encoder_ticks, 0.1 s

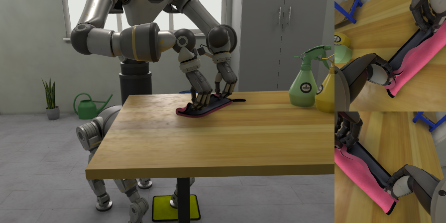R joints 60 44 -53 95 53 -74 27, 604 -206 778, -36 -1 -93, 91 23 -35, 2, tips 15 34 103, 17 49 106, 3 48 106, -11 41 102, -23 42 92. L joints 63 11 -63 88 32 -88 59, 580 -53 777, -36 -6 -93, -93 6 35, 0, tips 15 -38 102, 18 -49 106, 3 -46 104, -10 -43 103, -23 -44 92. Torso joints 196. Camera 1168 -868 1030, -69 66 -30, 70 72 -3
2728,2552,1445,3124,2656,1201,2358,2,15,34,103,17,49,106,3,48,106,-11,41,102,-23,42,92,2769,2177,1334,3054,2414,1045,2722,0,15,-38,102,18,-49,106,3,-46,104,-10,-43,103,-23,-44,92,196

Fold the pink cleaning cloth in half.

2708,2565,1451,3150,2620,1243,2373,0,15,47,98,17,38,102,3,42,104,-11,43,102,-23,44,92,2763,2183,1319,3073,2372,1059,2738,0,15,-48,98,17,-39,102,4,-44,103,-10,-44,103,-23,-46,92,196
